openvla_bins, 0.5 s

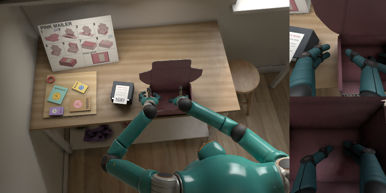R 193 13 1613, -4 -13 99, 99 -12 2, 27, tips 0 -23 146, 12 21 146, -12 21 144. L 27 -10 1543, 1 -36 93, 100 -2 -2, 39, tips 0 28 146, 12 -27 147, -12 -27 147. Base. Camera 2286, -3 -44 -90

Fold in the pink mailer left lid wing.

128 128 129 128 128 128 54 128 128 128 128 128 128 128 129 130 88 102 113 115 153 191 97 128 130 128 128 126 128 128 126 128 128 128 128
